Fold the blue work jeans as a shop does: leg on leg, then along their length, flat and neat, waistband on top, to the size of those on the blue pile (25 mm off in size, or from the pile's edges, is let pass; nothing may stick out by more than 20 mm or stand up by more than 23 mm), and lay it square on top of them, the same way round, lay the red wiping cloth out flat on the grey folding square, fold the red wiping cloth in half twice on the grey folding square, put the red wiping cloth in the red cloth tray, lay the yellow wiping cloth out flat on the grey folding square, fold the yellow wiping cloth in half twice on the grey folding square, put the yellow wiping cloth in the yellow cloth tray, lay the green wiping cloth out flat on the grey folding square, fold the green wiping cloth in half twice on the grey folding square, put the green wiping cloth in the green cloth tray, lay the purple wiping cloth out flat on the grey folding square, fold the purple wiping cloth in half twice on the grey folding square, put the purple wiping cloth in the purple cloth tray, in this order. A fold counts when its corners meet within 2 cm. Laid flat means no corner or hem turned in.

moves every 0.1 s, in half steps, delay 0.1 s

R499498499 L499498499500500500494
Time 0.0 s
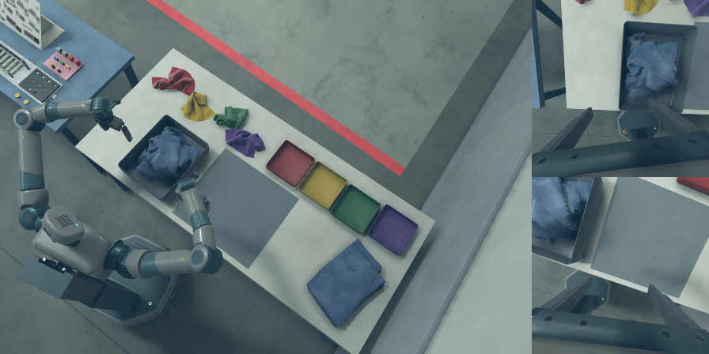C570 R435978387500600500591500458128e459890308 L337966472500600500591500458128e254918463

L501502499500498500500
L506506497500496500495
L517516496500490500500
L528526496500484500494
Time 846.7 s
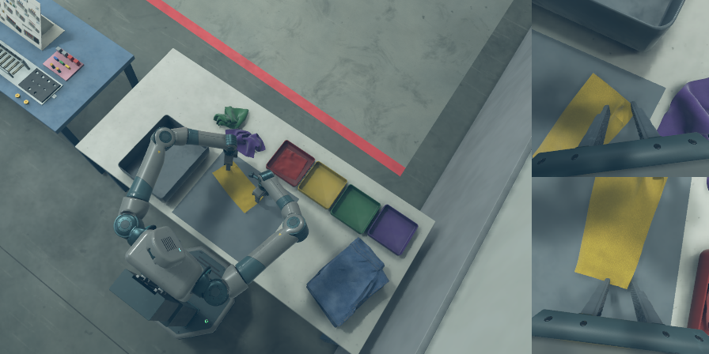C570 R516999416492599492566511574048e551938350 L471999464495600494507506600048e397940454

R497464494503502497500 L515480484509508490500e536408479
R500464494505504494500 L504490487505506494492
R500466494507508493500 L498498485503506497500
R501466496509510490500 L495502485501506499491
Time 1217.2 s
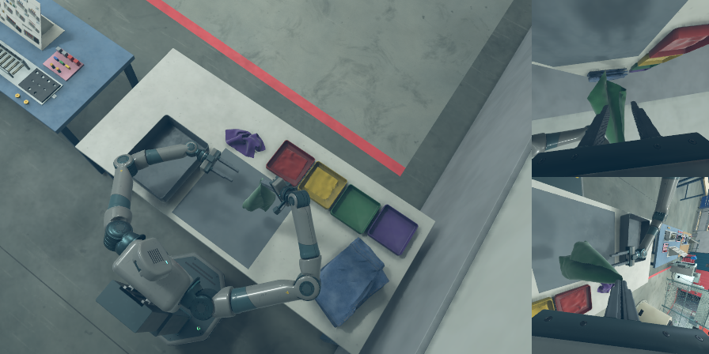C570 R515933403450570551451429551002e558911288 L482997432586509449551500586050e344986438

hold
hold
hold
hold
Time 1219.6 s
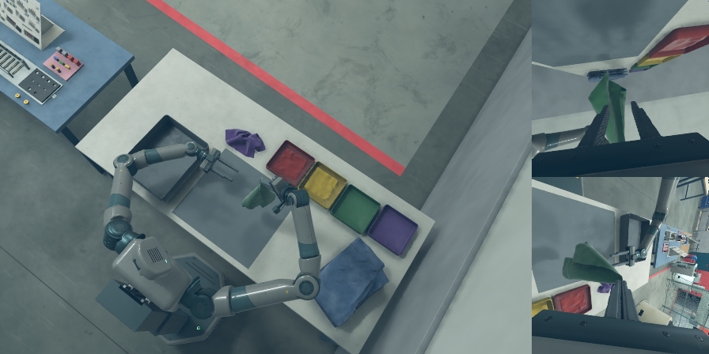C570 R515933403450571550451429551002e557911288 L482997432586509449551500586050e344986438

hold
hold
hold
hold
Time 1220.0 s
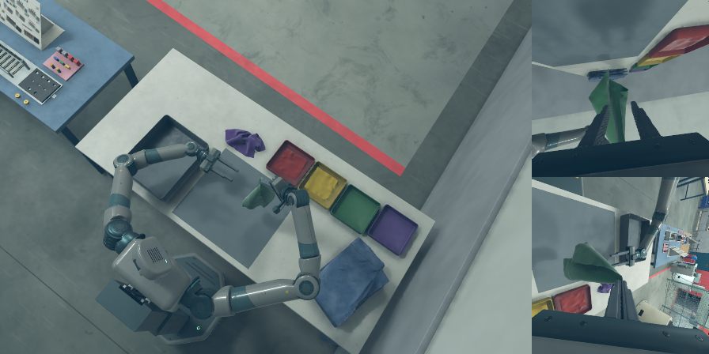C570 R515933403450571550451429551002e557911288 L482997432586509449551500586050e344986438

hold
hold
hold
hold
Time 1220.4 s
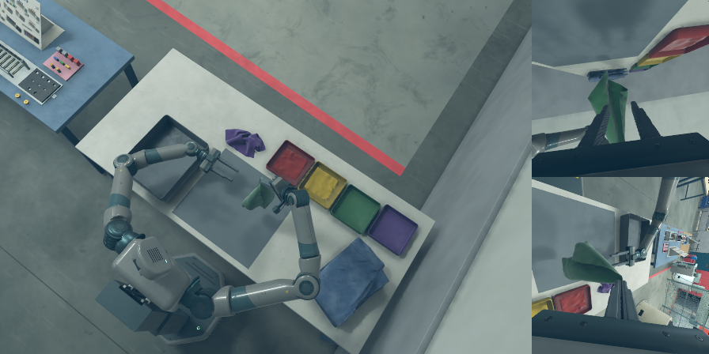C570 R515933403450571550451429551002e557911288 L482997432586509449551500586050e344986438

hold
hold
hold
hold
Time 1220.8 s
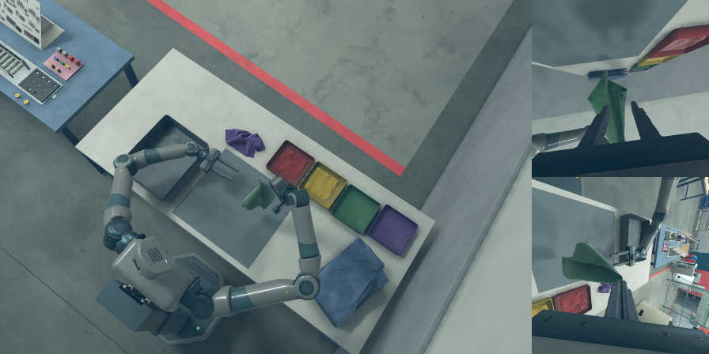C570 R515933403450571550451429551002e557911288 L482997432586509449551500586050e344986438

hold
hold
hold
hold
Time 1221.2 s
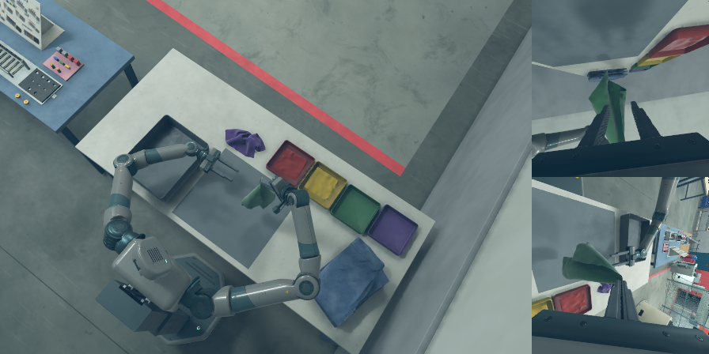C570 R515933403450571550451429551002e558911288 L482997432586509449551500586050e344986438

hold
hold
hold
hold
L504498496500502500503
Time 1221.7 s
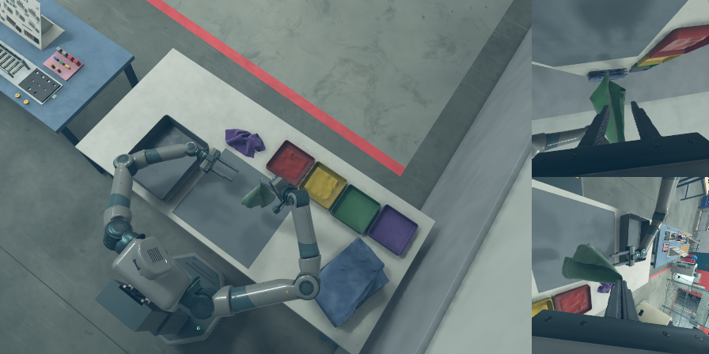C570 R515933403450571550451429551002e558911288 L482997432586509449551500586050e344986438

L513498495499504499495e525516496
L524496492498508496500e545528492
L538496488498510496489e565538489
L549496488497514494500e584542485
